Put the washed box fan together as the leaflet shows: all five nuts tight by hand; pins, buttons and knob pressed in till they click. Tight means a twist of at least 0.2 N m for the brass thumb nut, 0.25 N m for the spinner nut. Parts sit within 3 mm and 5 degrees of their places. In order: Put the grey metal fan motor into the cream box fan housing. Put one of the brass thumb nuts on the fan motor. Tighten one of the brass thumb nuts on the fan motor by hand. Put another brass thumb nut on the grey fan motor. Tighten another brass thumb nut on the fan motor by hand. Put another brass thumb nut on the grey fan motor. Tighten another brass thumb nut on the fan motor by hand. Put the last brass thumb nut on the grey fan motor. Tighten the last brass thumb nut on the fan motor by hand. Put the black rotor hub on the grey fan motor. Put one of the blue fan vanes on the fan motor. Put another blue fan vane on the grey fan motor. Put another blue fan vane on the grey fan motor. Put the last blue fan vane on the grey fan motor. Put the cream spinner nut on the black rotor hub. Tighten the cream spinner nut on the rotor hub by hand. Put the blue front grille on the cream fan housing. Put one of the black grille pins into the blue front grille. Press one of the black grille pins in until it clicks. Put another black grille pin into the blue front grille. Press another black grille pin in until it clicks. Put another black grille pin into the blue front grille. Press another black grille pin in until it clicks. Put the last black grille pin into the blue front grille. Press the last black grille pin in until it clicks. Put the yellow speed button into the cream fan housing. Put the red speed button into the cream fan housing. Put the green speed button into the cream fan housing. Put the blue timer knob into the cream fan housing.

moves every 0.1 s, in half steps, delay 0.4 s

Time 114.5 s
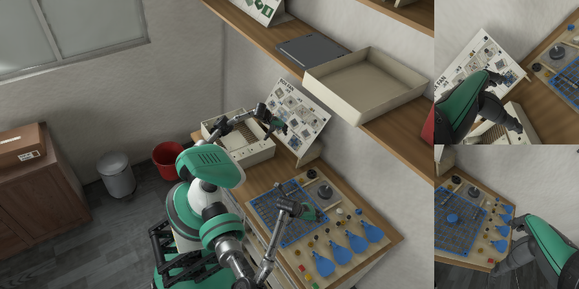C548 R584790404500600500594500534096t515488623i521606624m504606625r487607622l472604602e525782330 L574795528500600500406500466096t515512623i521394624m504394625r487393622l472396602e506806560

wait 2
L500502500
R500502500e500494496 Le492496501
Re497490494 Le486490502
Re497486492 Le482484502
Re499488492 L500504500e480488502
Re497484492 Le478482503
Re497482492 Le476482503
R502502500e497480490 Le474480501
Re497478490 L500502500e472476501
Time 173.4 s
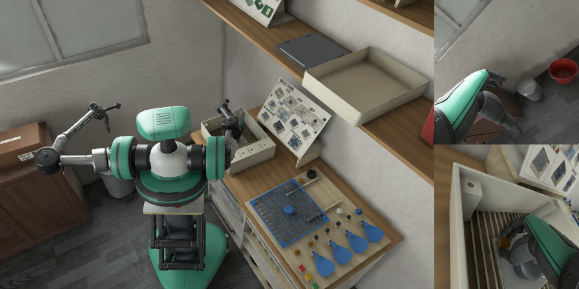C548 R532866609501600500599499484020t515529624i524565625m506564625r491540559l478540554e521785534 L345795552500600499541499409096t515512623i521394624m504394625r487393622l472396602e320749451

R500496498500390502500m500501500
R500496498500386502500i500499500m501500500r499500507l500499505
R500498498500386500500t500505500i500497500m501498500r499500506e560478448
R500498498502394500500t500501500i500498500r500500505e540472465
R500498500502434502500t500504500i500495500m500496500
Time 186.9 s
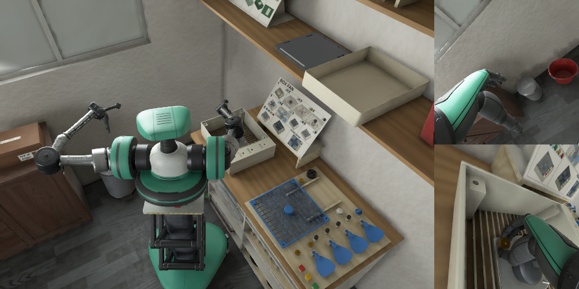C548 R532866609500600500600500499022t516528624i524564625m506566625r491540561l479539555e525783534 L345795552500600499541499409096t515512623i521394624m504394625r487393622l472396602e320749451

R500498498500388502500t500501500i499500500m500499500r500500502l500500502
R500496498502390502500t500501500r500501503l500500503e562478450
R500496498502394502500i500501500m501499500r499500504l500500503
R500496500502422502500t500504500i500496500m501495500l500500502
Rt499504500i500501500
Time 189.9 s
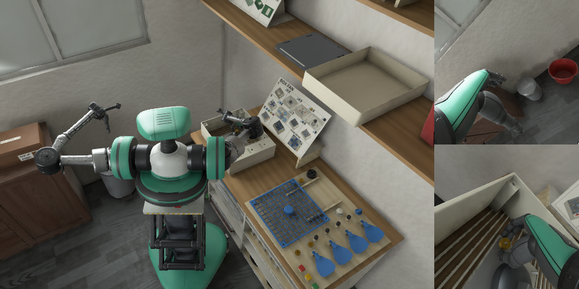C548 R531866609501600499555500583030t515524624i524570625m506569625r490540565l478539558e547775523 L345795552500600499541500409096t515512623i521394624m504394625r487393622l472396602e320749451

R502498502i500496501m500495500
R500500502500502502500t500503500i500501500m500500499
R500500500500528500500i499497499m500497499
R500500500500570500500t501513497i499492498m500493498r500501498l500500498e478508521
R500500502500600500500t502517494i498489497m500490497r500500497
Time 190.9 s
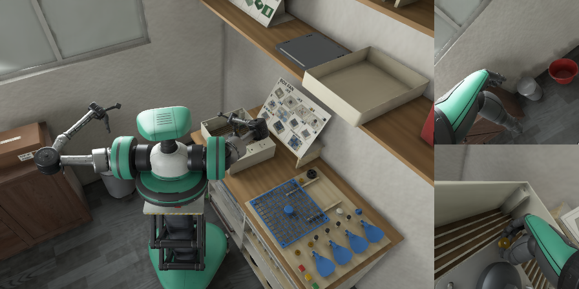C548 R532866609500600500577500563018t514530624i524563625m506563625r490540563l479539557e546776523 L345795551500600499541500409096t515512623i521394624m504394625r487393622l472396602e320749451

R500502500498568500500l500500498
R500502500498560500500t505523491i498488496m500491496r500500498
R500502498500538500500t502509498i499496499m500496499r500501500l500500501
R500502498500508500500t500499500i500501500m499500500r500500501
R502502500500474498500t500499500i500501500m500501500e539482493
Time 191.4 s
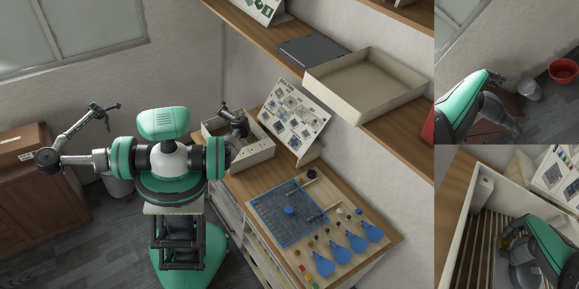C548 R532866609500600500599500489017t513531624i524563625m506562624r490540559l479540553e524784534 L345795551500600499541500409096t515512623i521394624m504394625r487393622l472396602e320749451

R502500500500448500500t500498500i500501500m500502500
R500498500500434500500t500498500i500502500m500502500
R500498500500420500500t500496500i500504500m500505500r500500501
R500498500500404500500t501496500m500505500r500500503l500500502e589464457
R500498498500394502500i499502500m501503500r500500504l500500503
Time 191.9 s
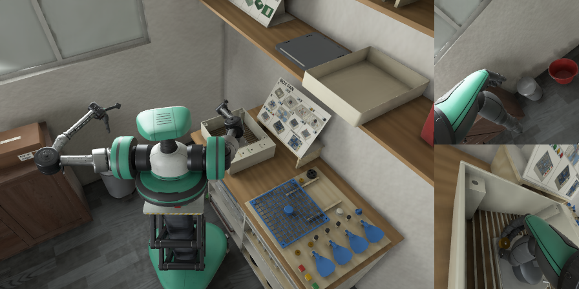C548 R532866609501600500600499504022t514528624i524565625m505565625r491540560l479540554e524783534 L345795552500600499541500409096t515512623i521394624m504394625r487393622l472396602e320749451

R500498498500390502500i499501500l500500503e578470444
R500498498502390502500r499500502
R502498500502394502500r499500502l500500502e547480458
R502500498502416500500
R502498500502456500500r500500502
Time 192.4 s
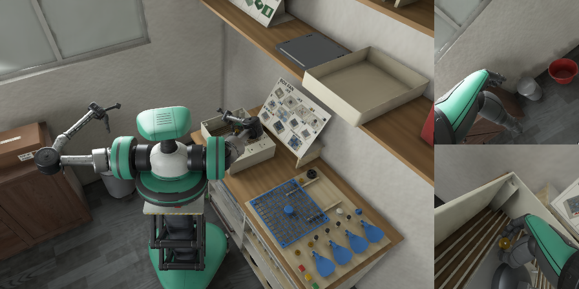C548 R531866609501600499557500582031t514524624i524569625m506570625r491540564l478540558e546775523 L345794552500600499541500409096t515512623i521394624m504394625r487393622l472396602e320749451

Rt500498501
hold
R502500500t500498501
hold
Rt500502500i500497500m500499501
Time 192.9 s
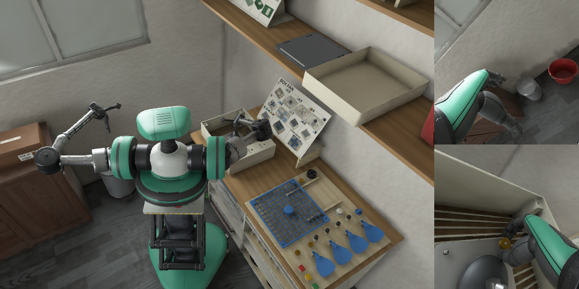C548 R531866608501600500512500599030t515524624i523570625m506570625r490540566l478540559e553772517 L345795552500600499541499409096t515512623i521394624m504394625r487393622l472396602e320749451

R502500500500502502500t500507500i500495500m500496501
Ri500495500m500495500
R502498500500502502500t500506500i500494500m500494500
R500500500500508500500t500504499i500497499m500498499
R500500500500544500500t501516495i499492497m500493497r500501498l501500499e493518507
R500500500500584500500t503526490i498487496m499489495r500500497l501500497
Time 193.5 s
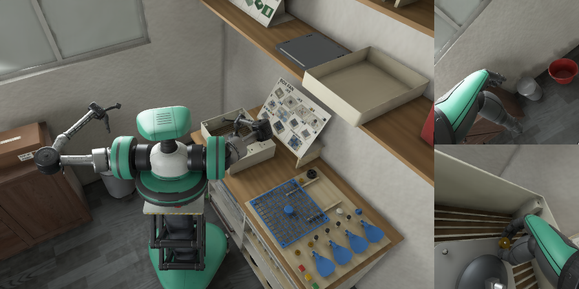C548 R532866608500600500513500599022t515529625i524566626m506566626r490540566l478540559e553772517 L345795552500600499541500409096t515512623i521394624m504394625r487393622l472396602e320749451

R500500502500606500500t504526490i498487496r500500497
R500500502498612500500t504527489i498485495m500488495r500500497l501500498
R500500502498614500500r500500497l501500498e420524556
R502500502498612498500t505526490i497486496m500490496r500500497l500500498
R502500502498596498500t505525491i497488496r500500497l500500498
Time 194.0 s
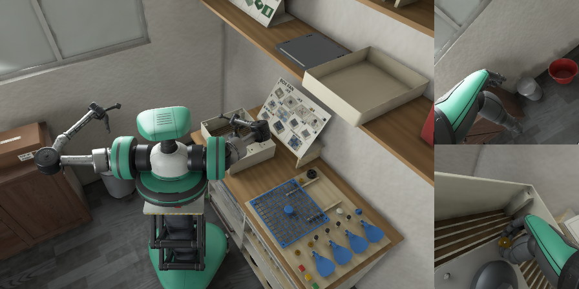C548 R532866608499600500561500580017t514531624i524564625m506563625r490540563l479540557e549776521 L345795551500600499541500409096t515512623i521394624m504394625r487393622l472396602e320749451

R502502502498578500500t506524491m499491496r500501497l500500498
R502502500498568500500t506523492i498489497m500492497r500501497l500501498
R502502498498550500500t503512497i499495499m500496499r500500499l500500499
Rt499500500i500500501m501500500r500499502l500500501
R502502500500488500500t499499500i500501500m500501500
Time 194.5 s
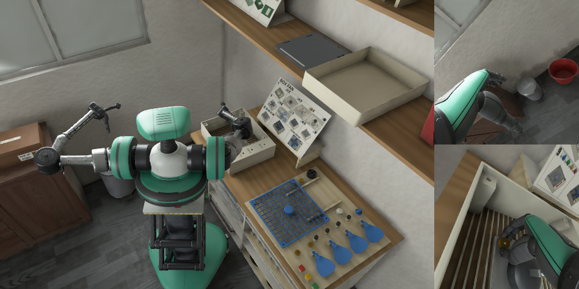C548 R532866609499600501600501500017t513531624i524563625m506563624r490540559l479540554e527784533 L345795552500600499541500409096t515512623i521394624m504394625r487393622l472396602e320749451

R502500502500454500500t499499500m500502500e567478486
R502498502502434500500t500499500i500502499m500502500
R502498498502436500500t500498500i500502500m500503500
R500498498500448500500t500494499i500505500m500506500r500500502l500500502
R498500498500458500500t501495499i500503500m500504500
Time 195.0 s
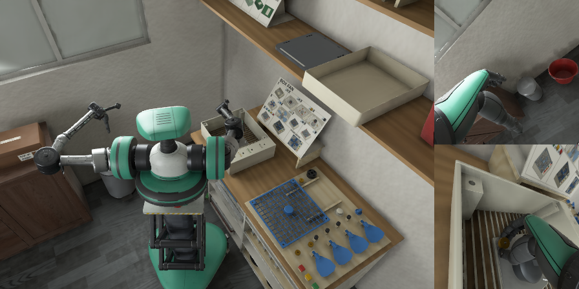C548 R532866609500600500600500500022t514528625i524565626m506565625r490540560l478540554e524785534 L345795552500600499541500409096t515512623i521394624m504394625r487393622l472396602e320749451

R498498500500462500500t501497500r500500502
R500498500502464500500t501500500r500500502l500500502e530484484
R502498500502464500500r500500502
R502500500500450500500t500501500r500500502l500500502
R502498500500420500500r500500502
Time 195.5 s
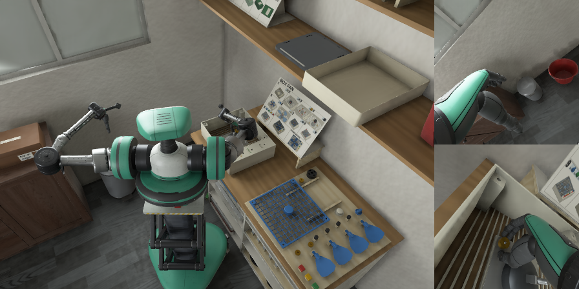C548 R532866609500600500590500543032t514522624i524569625m507570625r490540562l478540556e538780528 L345795552500600499541500409096t515512623i521394624m504394625r487393622l472396602e320749451

R502498500502398502500t500502500i500499500r500501502l501499502e559478455
R502500498502390502500t501509498i499495499m500496499r500501500l501499500
R500498498502410500500t500504500i500495500m500496500r500500501l501499501e529478474
R500498500502454500500t500503500i500496500l500500501
R500498502t500501501i500501500m500497501
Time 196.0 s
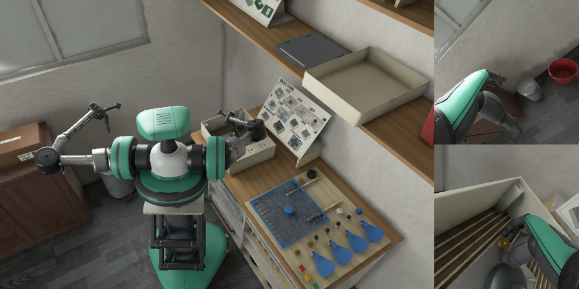C548 R532866608500600499543501590030t515524624i524569625m507570625r490540565l479539559e550776520 L345795552500600499541500409096t515512623i521394624m504394625r487393622l472396602e320749451

R500500500500502502500t500503501m500496501
R500500500500524502500t500498500m500495500
R500500500498566502500t501507498i499495499m500497498r500501499l500500499e485524512
R500500500498598500500t501515495i499492498m499495496r500500497l500500497
R498500502500612500500t502521493i499489497m499491495l501500497
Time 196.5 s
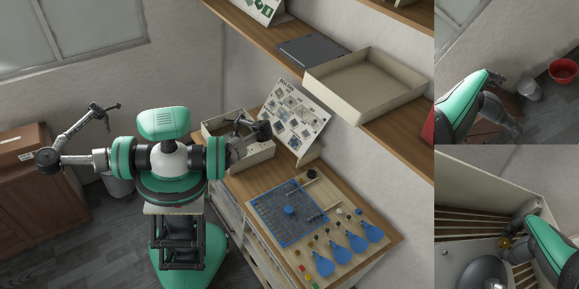C548 R532866608500600500514500599022t515528625i524567625m507565626r490540566l479539560e554773517 L345795552500600499541500409096t515512623i521394624m504394625r487393622l472396602e320749451

R498500502500614498500t503523492i499489497m499490496r500500497e426524555
R500500502498614498500t505526490i498488496m500489496r500500497l501501498
R500500502498604500500t505529489i498487496m500489496l501500498
R500500502498586500500r500500497l500500498
R502502502498572498500t506529488l500500498
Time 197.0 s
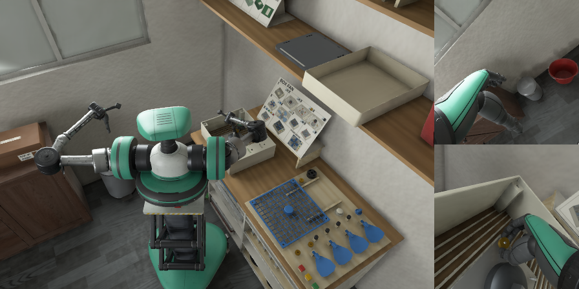C548 R532866608499600500588500548017t513530624i524563625m506563624r491540563l479539557e544779524 L345794551500600499541500409096t515512623i521394624m504394625r487393622l472396602e320749451

R502502500498564498500t505522492i498491497m499492496
R502502500498538500500t502508498i499497499m500497499r500500501l501500500
R502502500500506500500t501499500i500501500m500501500l500500501
R502500500500470500500t500499500i500501500e551484492
R502500500500444500500t500499500i500502500m500502500l500500501
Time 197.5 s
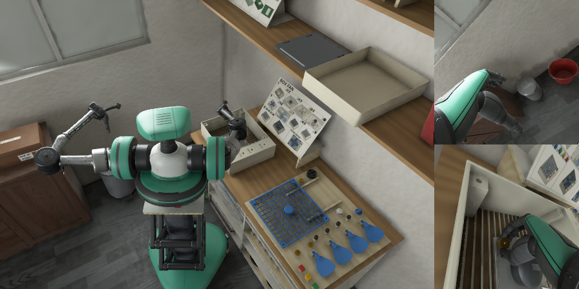C548 R532866609500600500599500484017t512531624i524563625m506562624r491540559l479540554e520787534 L345795551500600499541500409096t515512623i521394624m504394625r487393622l472396602e320749451

R502500500502430500500t500498500i500502500m500502500
R500498500502414500500t500497500i500504500m500504500
R500496498502398500500t500497500i500501500e591466453
R500496498502390500500
R500498498502388500500t502501501i500500501m500500501r499500505l500499505
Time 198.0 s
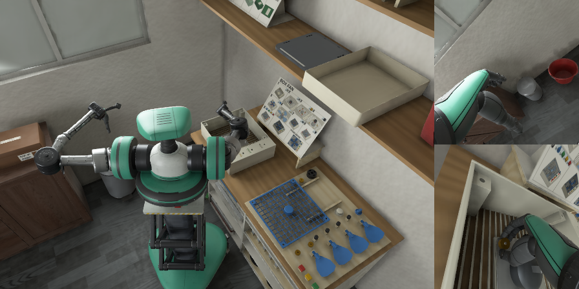C548 R532867609500600500598500521024t513527624i524566625m506565624r491540561l479540555e531783531 L345795552500600499541500409096t515512623i521394624m504394625r487393622l472396602e320749451

R500500498502388500500t503505499i500501500l500499504e560480448
R500498500502392502500t502502500i500499500l500500503e542474465
R500496500502430502500t501505500i500495500m500495500
Rt500503501i500491501
Rt500504500i500501500m500495500
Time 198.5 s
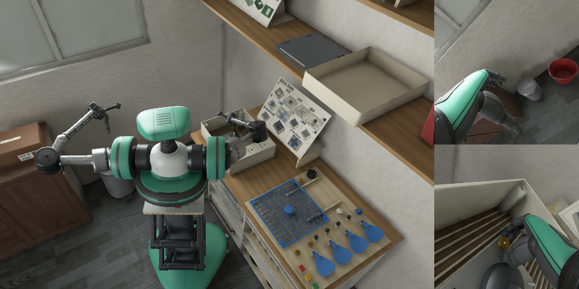C548 R532867608500600499534501594025t515528624i524568625m506568625r490540565l479539559e551776518 L345795551500600499541500409096t515512623i521394624m504394625r487393622l472396602e320749451

R500500502500506500500t500505499i499497499m500497499
R500500500500530500500t502517494i499492496m500493496r500501498l500500498
R500498500500558500500t502522492i498488496m500490495r500500497l501500497e484506516
R500498502500572500500t503522492i498488496m500489495r500500497
R498498502500574500500t503524491i498486496m499488495r500500497l501501497
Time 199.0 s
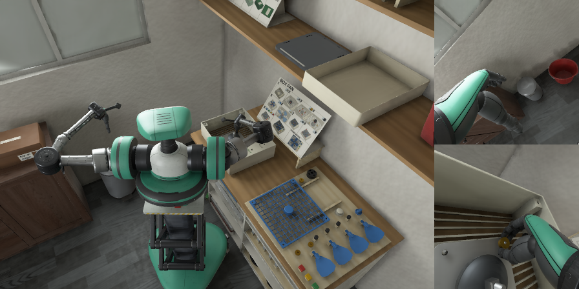C548 R532866608500600500515500599021t515529625i524566626m506564626r490540566l479539559e554774516 L345795552500600499541500409096t515512623i521394624m504394625r487393622l472396602e320749451

R500498502500574500500t504527489i498486495m499487495r500500497
R500498502498576500500t504529488i498485495m499487494r500500497l500500498e450512538
R500498502498576500500r500501497l500500498
R500500502498574500500l500501498
R502500502498574500500
